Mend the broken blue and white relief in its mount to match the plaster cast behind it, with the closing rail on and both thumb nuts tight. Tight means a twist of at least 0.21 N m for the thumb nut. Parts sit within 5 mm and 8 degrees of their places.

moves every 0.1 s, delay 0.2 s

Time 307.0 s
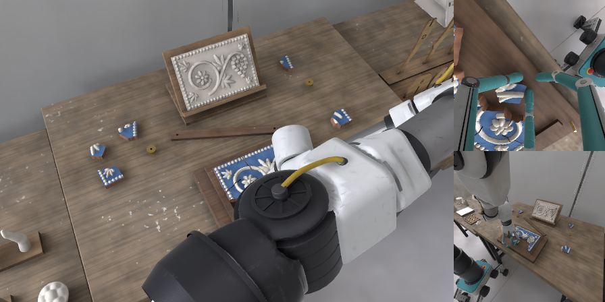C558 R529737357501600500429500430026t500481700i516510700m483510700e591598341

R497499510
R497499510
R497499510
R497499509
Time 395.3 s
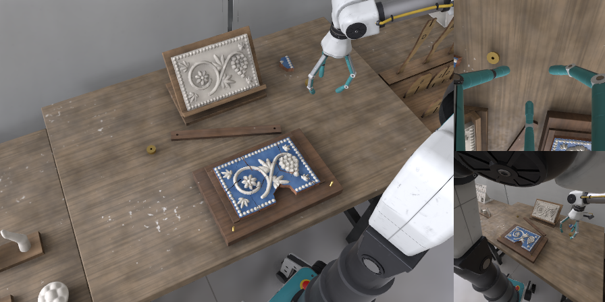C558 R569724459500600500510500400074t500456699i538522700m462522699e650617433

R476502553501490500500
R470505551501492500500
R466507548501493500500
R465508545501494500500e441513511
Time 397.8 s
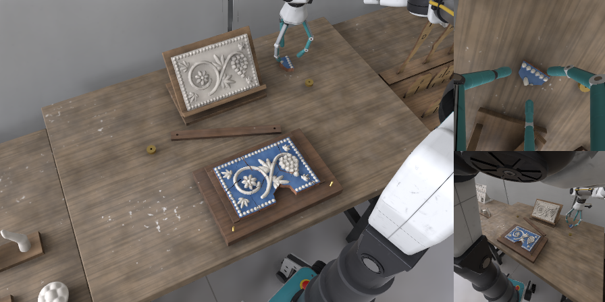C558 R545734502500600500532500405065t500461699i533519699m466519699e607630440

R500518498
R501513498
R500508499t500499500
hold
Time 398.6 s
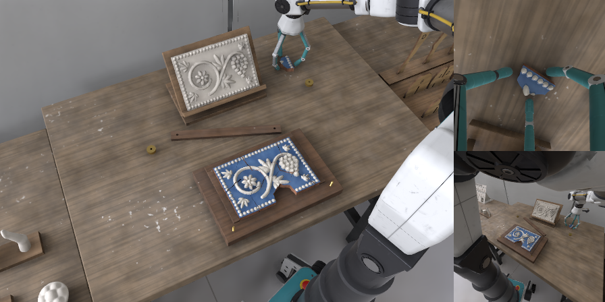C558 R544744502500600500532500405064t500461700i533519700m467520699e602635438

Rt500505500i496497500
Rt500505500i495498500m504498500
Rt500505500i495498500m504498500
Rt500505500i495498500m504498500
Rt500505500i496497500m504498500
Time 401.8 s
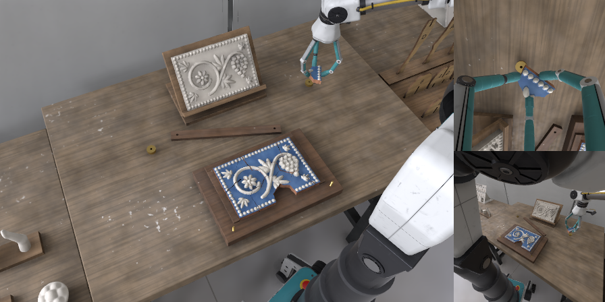C558 R565725470501600501501501400036t500477699i521513699m477513699e645620435

R510499437499514500500
R504499438499514500500
R496499439499514500500e504501497
R485499441499515500500
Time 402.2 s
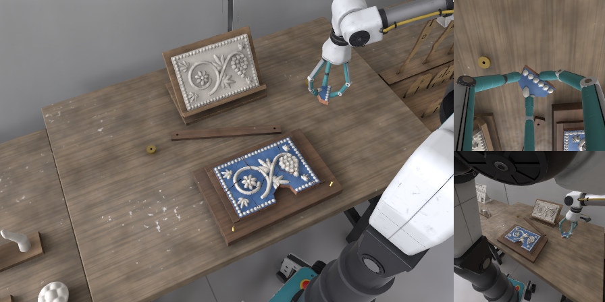C558 R570725449500600501484501401036t500477699i521513699m477513699e653618431

R477499442499515500500
R474499442499515500500
R473499441500515499500
R472499442500515500500
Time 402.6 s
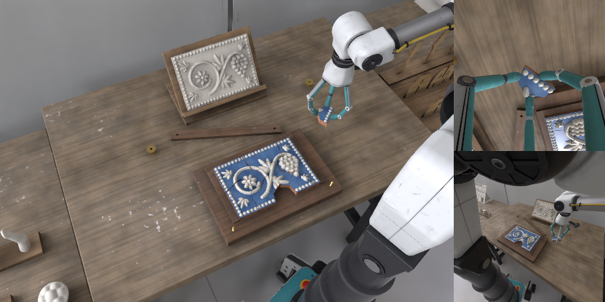C558 R566725428500600500467500406036t500477699i521513699m477513699e652621431

R471500442500515500500
R472499443499515500500i478490493m523489492e466532502
R473499443499515500500
R473498444500515500500
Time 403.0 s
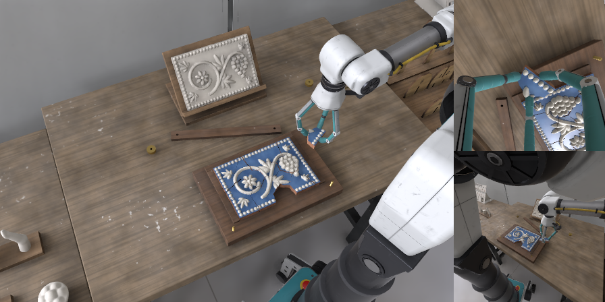C558 R557725408501600500450500413036t500477699i521513699m477513699e642632432

R473498443500515500500
R472499443500515500500
R474500443500515500500
R479504443500516500500
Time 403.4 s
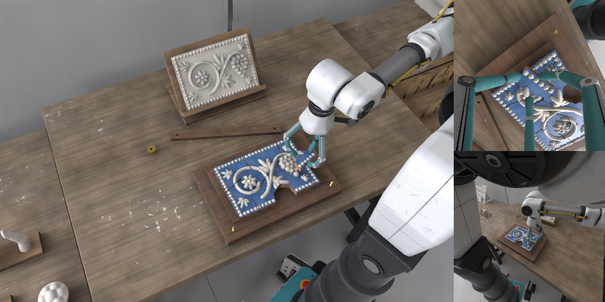C558 R548725389501600499436500423036t500478699i521513699m477514699e628645431

R485508445500517500500
R492509456500514500500
R496507471500510500500
R499503486t500513496m523490492
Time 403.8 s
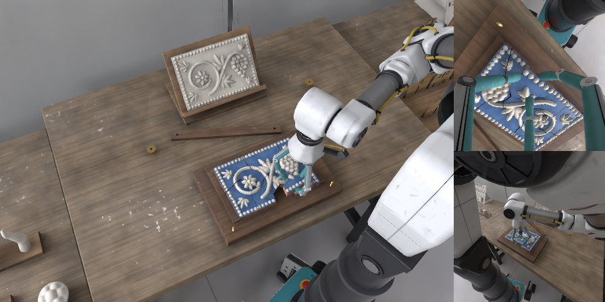C558 R540726370501600499422500437036t500478699i521513699m477514699e613659424

hold
R500499498
hold
hold
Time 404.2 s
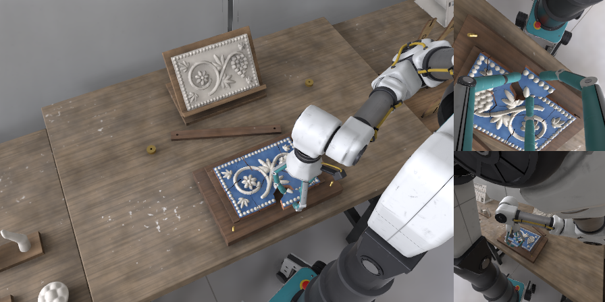C558 R539728363501600499417500444036t500478699i521513699m477514699e609665419

hold
hold
R500500499i477490492m523489492
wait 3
R499506499
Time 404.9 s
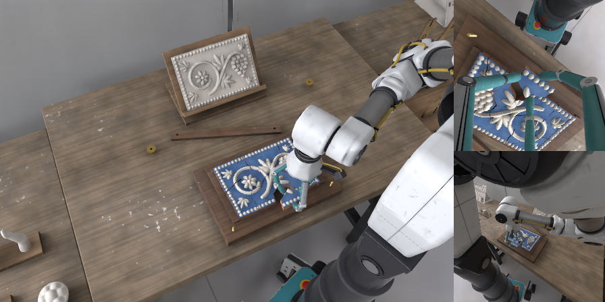C558 R539728363501600499417500444036t500478698i521513699m477514699e609665419

R499512499
R500516498
R500515498e505499500
R500512498501500501500
R500509499
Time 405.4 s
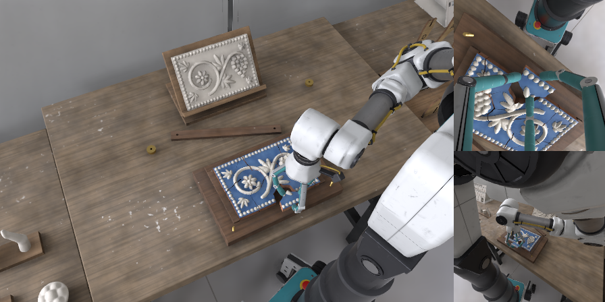C558 R539732363501600499417500444036t500478698i521513699m477514699e610665419

R500506499
R500504499t499512497m524490492
R500503499
Rt500509498i482493495m518492495
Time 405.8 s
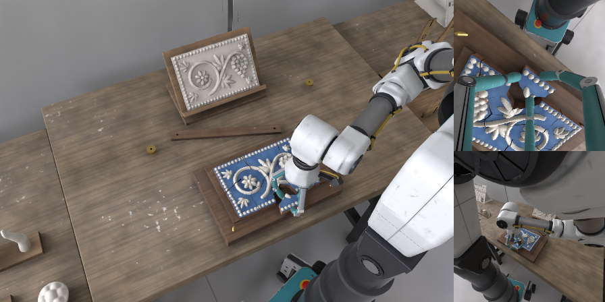C558 R539736363500600500417500444036t500478698i521513699m477514699e611666418

Rt500503499i494498498m506497498
Rt500499500i500501500m499500500
Rt500499500i501501500m499501500
Rt500498500i501501500m499501500
Rt500498500i502501500m498501500
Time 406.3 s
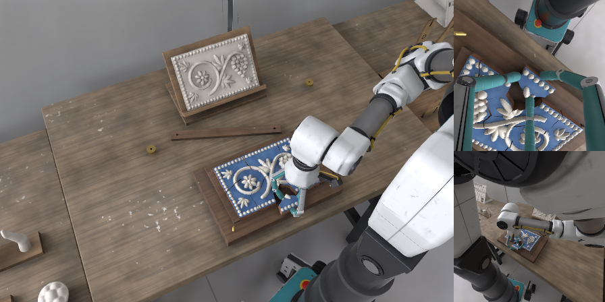C558 R539736363500600500417500444040t500476699i523514699m476515699e611666418

Rt500494500i504502500m496502500
Rt500494500
Rm498500500
Rt500498500i501500500m500499500
hold
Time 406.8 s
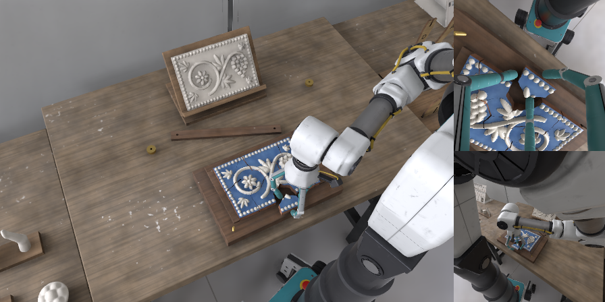C558 R539737363500600500417500444050t500470699i527517699m472517699e611666418

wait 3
R500496498
R500491498
R499485499
R499482499
R499483499
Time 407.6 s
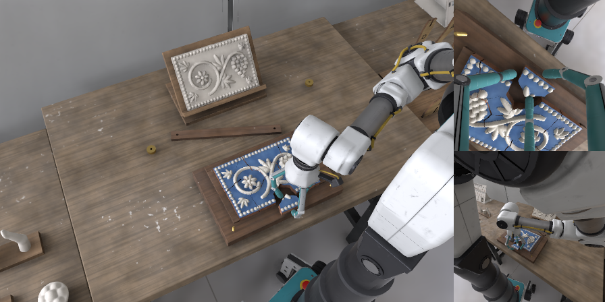C558 R539735363500600500417500444051t500469699i527516699m472516699e611666418

R500486498500499500500t500501500i498498500m502499500
R502491491500492499500t500502500i497498499m503498499
R503495485500485499500t500507499i491494498m509495498
R504498480500480500500t500503500i497498500m503498500
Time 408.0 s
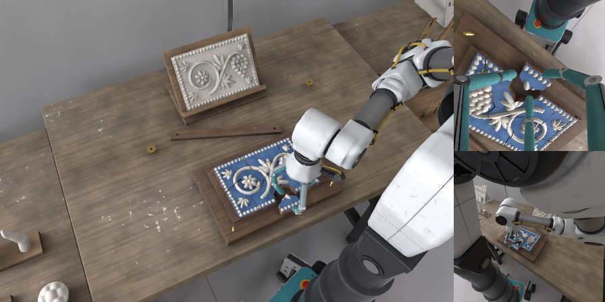C558 R539730362500600500417500444049t500469699i527515699m473516699e610665419

R504499479500479500500t500503501i498499501m502499501
R505499478500479500500t500502501i499499501m501499501
R505501480500479500500t500503501m503498501
R503506486500485500500t500503499i496498499m504498499
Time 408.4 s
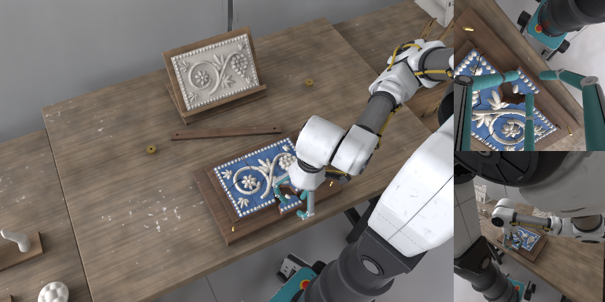C558 R540729356500600500432500426039t500474699i522513699m477513699e606665419

R501512492t500508498i489494497m510494497
R501515497t500503500i498499500m503499500
R500515498t500507498i493496498m508495498
R500513499t500496501i506504502m495503502
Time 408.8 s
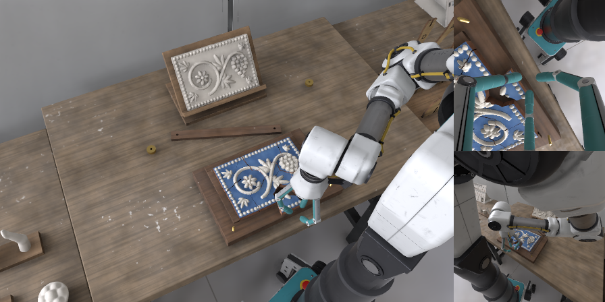C558 R541732352500600500445500416022t500481698i514508697m485509697e603666418

R500510499
R499506501t500495502
R498502503i502501501
R497500505
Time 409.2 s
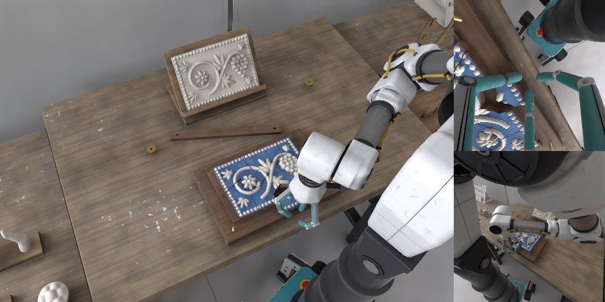C558 R542736352501600500445500416030t500478699i518511699m482510699e604667417

R496499506
R496499507
R495499508
R495499508
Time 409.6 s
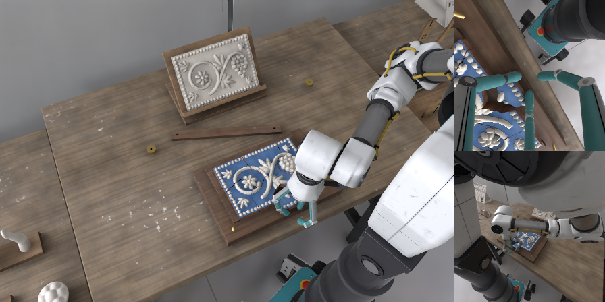C558 R541737354500600500445500416031t500478700i519511700m481511699e605666418

R495499508
R496499507
R497499505
R498499503
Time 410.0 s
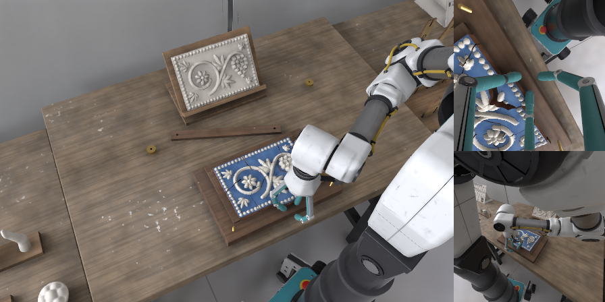C558 R539737357500600499445500416031t500478700i519511700m481511699e605665420

hold
hold
hold
Rm499500500
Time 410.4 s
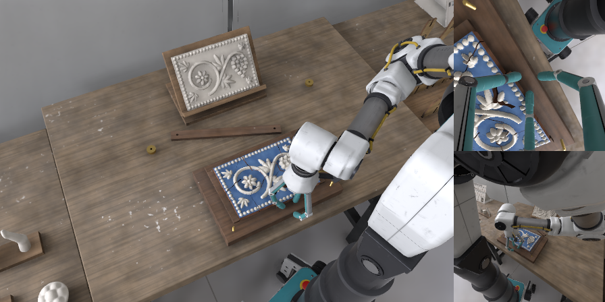C558 R538737359500600499445500416031t500478700i519511700m481511699e605664420

R500499501
R499499502
R499499503500499500500
R499499502
R499499502
R499499502
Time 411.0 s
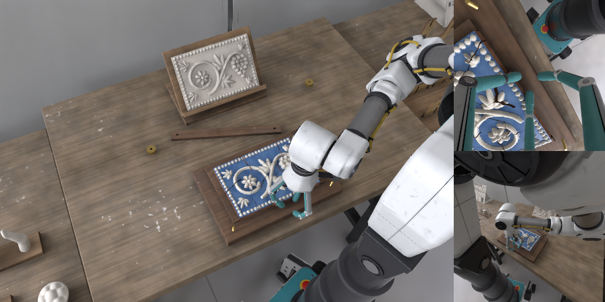C558 R538736360500600499445500416032t500478700i519511700m481511699e605663421

R499499502
R499500501
hold
hold
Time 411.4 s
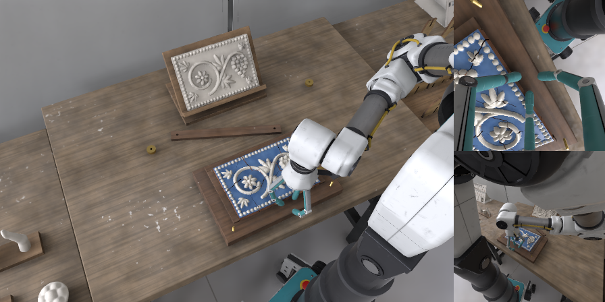C558 R538736361500600499446500416032t500478700i519511700m481511699e606663421

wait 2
Rm498500501
R500499498t500499500
R501498497m498499501
R502495495
R502491494
R502485495
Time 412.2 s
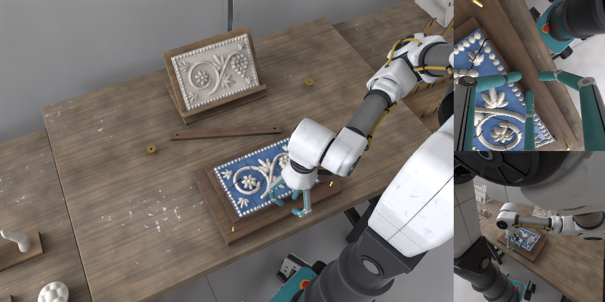C558 R538736361500600499446500416032t500477700i519511700m481511700e606663421

R501480497t500498500i502501500m499502500e496493506
R500475498t500492500i507504500m494505500
R500473499t500498500i502501500m499502500
R499474498t500495500i505503500m495503500
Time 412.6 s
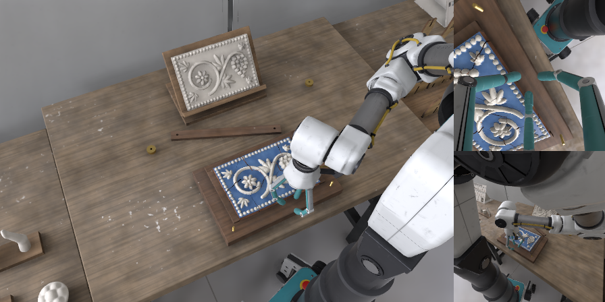C558 R538732360500600499446500416033t500477700i520512700m480511700e605662422

R500478498t500492500i507504500m493504500
R500486499t500486500i512507500m488507500
hold
hold
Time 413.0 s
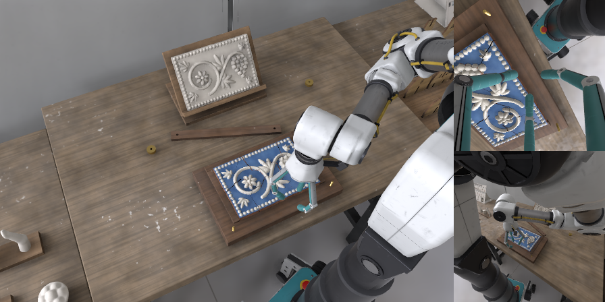C558 R538724359500600499446499416049t500469700i526515700m474515700e602660424

hold
hold
R498499500
R497499503501502500500
R492499511501507500500
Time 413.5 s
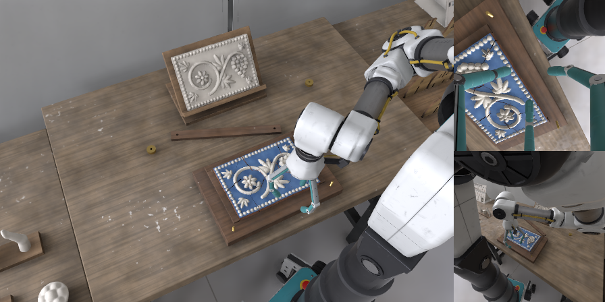C558 R538722360500600499446500416069t500459700i535521700m465521700e602659424

R487500518500513500500
R482500526500518500500
R480499530500520500500
R479499533500521500500
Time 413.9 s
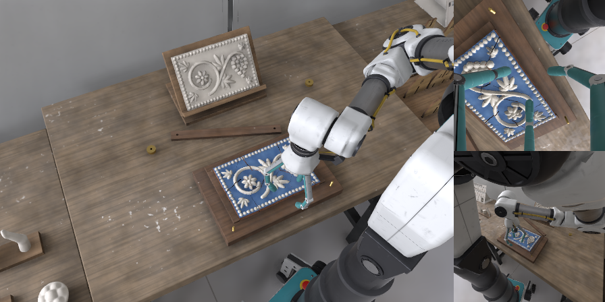C558 R535722364500600500438500421069t500459700i535521700m465521700e602659425

R478499534500522500500t500501500
R477500534500522500500
R477500533501522500500
R478500533501522500500
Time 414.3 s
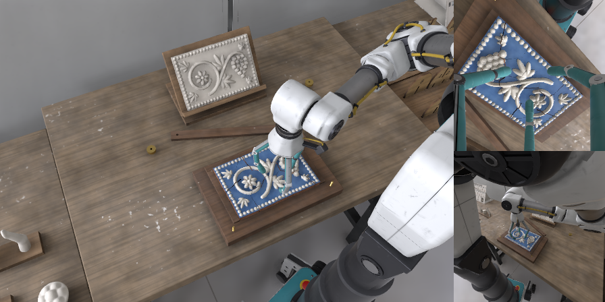C558 R528722376501600499420500440069t500459700i535521700m465521700e603657426

R479499533501522500500t500502499i498499499m502498499
R478498533500522501500t500501500i499499500m501499500
R478498533500521501500
R477499533500521500500
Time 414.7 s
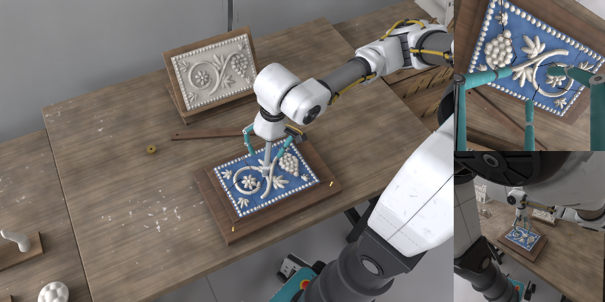C558 R520723388501600499407501463066t500461699i534520699m466520700e602656427

R477499533501521500500
R477499532501522500500
R479499531501522500500
R479500531501522500500
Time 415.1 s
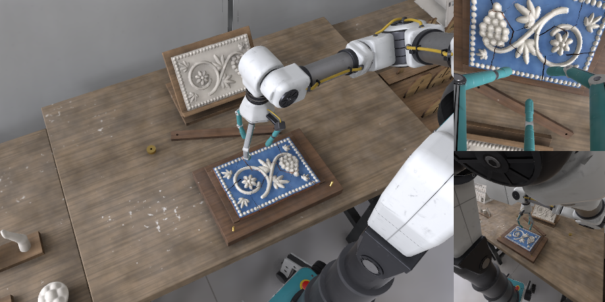C558 R512723400501600499401501487066t500460700i534520700m466520700e599655427

R478500532500521501500t500501500i499499500m502499500e488496501
R477499533501521501500i499500500m501500500
R477498534501521501500
R479498531501520500500
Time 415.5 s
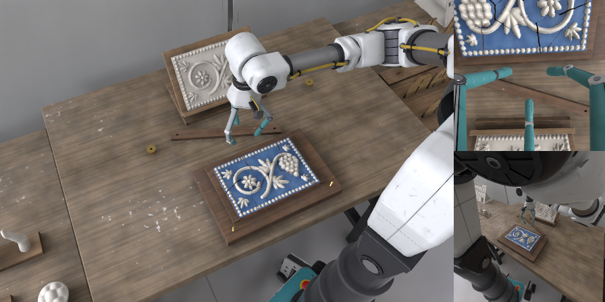C558 R504723411501600499401501514065t500461700i534519700m466519700e594655427

R482498528500518500500
R488498519500513500500
R494499511501508500500
R498499504
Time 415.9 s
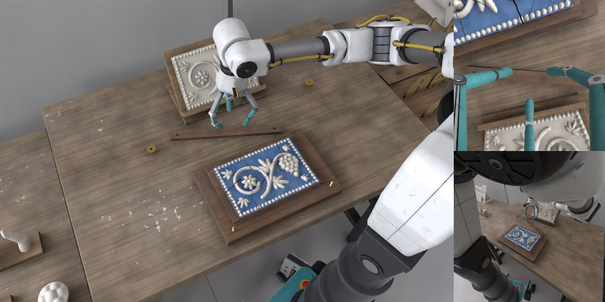C558 R497723422501600499407501536065t500461700i533520700m467519700e588654426

R499499500501501501500
hold
hold
R500499498500500500500
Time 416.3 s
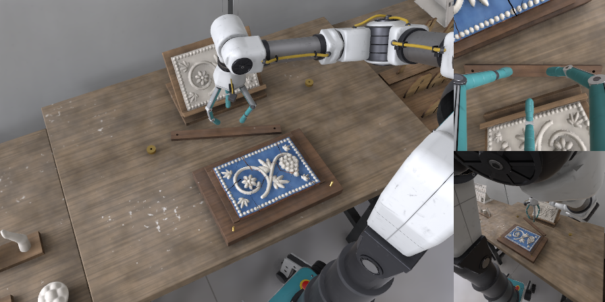C558 R495723424500600499409500541065t500461700i533520700m467519700e587654426

hold
R500502499
R500506499
R501515499
R501524498
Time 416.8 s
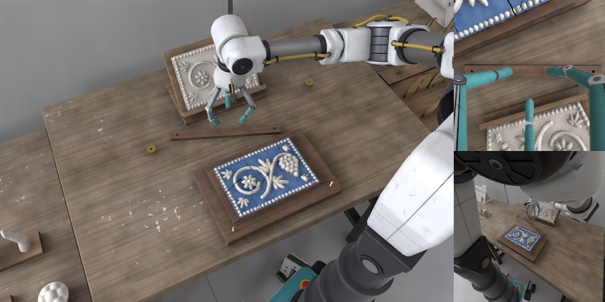C558 R495723424500600499409500541065t500461700i533520700m467519700e587654426

R501530498
R501531498
R501531499
R500529499
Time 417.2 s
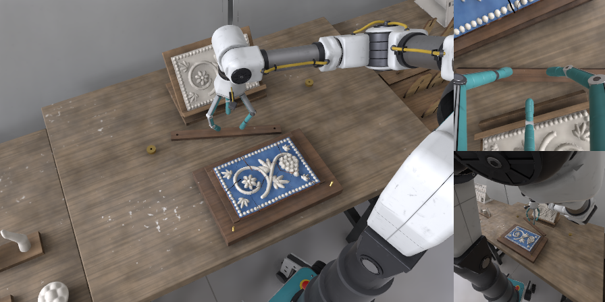C558 R496732424500600499409501541065t500461700i533520700m467519700e587656424

R500523499
R500515498
R500509498
R500507498
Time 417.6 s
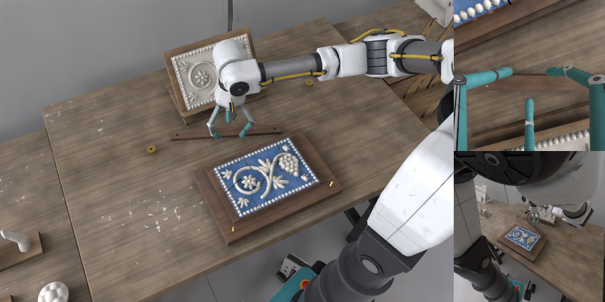C558 R496741424500600499409501541065t500461700i533520700m467519700e587660422

R500505499
R500504499
hold
hold
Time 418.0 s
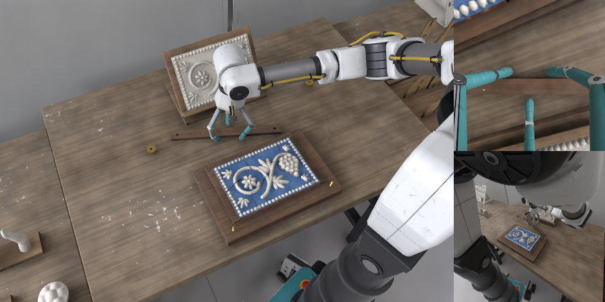C558 R496744424500600499409500541065t500461700i533520700m467519700e587661421

hold
Rt500505500i496497500m505497500
hold
Rt500505500i495497500m505497500
Rt500505500i495497500m505497500
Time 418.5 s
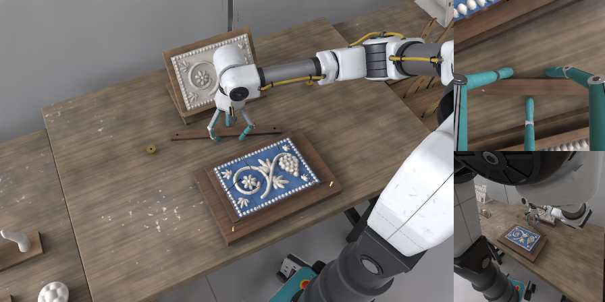C558 R496745424500600499409500541060t500464700i532518700m469518700e587661420

Rt500505500i495497500m505497500
Rt500505500i495497500m505497500
Rt500505500i495497500m506497500
Rt500505500i495497500m506497500
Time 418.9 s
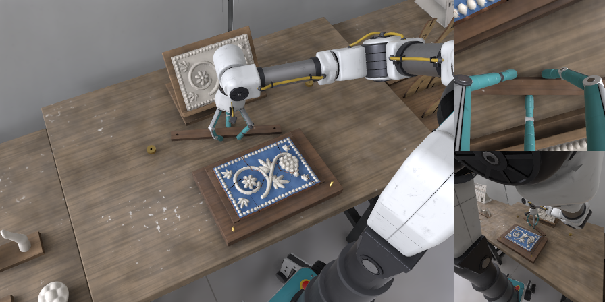C558 R496745424500600499409500541046t500470700i526515700m475514700e587661420

Rt500506500i495497500m501499499
Rt500506500i499500500
Rt500506500
Rt500506499
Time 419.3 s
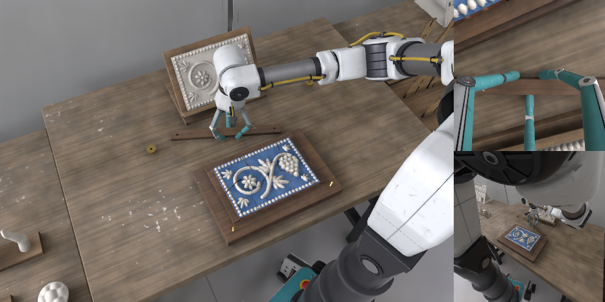C558 R496745424500600499409500541038t500475700i521511700m476514700e587661420

Rt500507499m501499499
Rt500505498i494497498m506496498
Rt500511497i484491495m517489495
Rt500516494i476486491m528483490
Rt500519493i477489491m531481488
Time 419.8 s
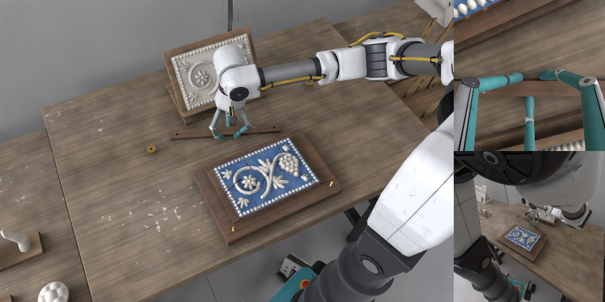C558 R496745424500600499409500541035t500481700i521512700m474516700e587661420

Ri484498495m532479488
R500498498t500513495i489507498m526479489
R500496498t500511496i489511499m524475489
R500494498i488512499m523473489
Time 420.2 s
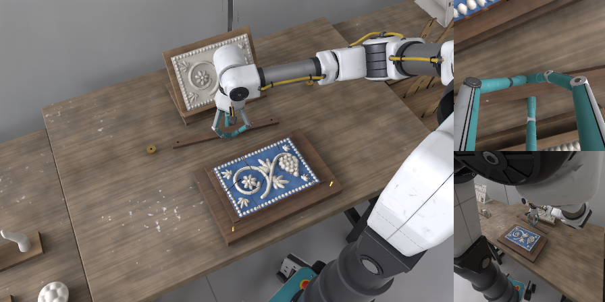C558 R496745424500600499409500541020t500489696i508497694m477519700e587661420

R500492499i488513499m523472489
R500491499
R499490499t500511496i488496495m533484489e500494505
R499491499
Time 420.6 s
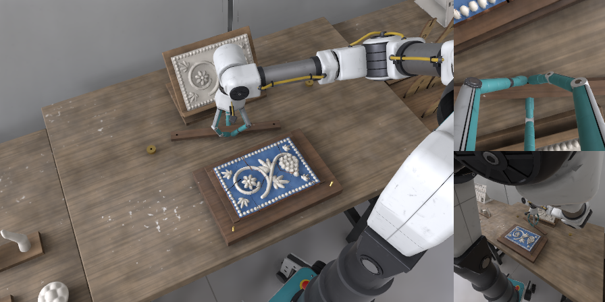C558 R496744424500600499409500541019t500490696i506501695m471514700e587661421

hold
hold
Ri487499495m527478489
Ri487500495m525476490
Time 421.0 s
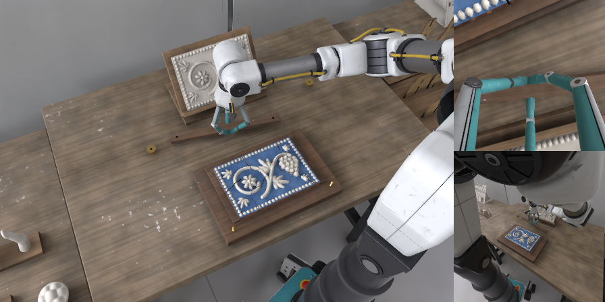C558 R496741424500600499409500541019t500491696i507499695m475518700e587659422

hold
R500500499i487501496m525476490
R501504499
R501506499
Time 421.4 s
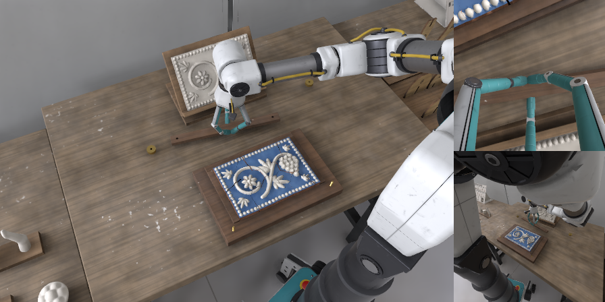C558 R496741424500600499409500541019t500490696i507498694m474517700e587659422

R501507498
R500505498
R500504499i488502496m529479489
R499502499
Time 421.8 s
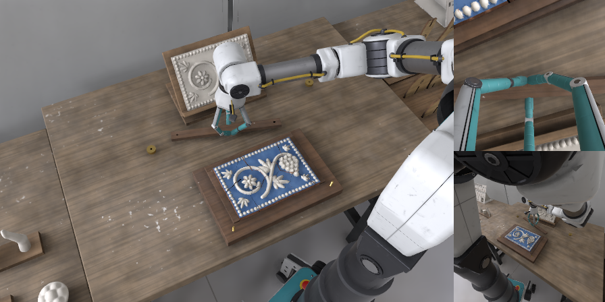C558 R496743424500600499409500541019t500490696i506499694m472515700e587660421

hold
Rt500506498i494501498m515489496
Rt500499500i500499500m500500501
R500499499i501500500m499500500
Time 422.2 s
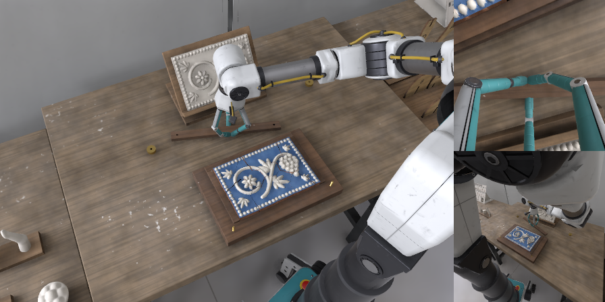C558 R496745424500600499409500541019t500490696i506499694m472515700e587660421

Rt500498500i502501500m499500499
Rt500498500i502502500m499500499
Rt500498500i503502500m499501499
Rt500486502i513510503m494504500
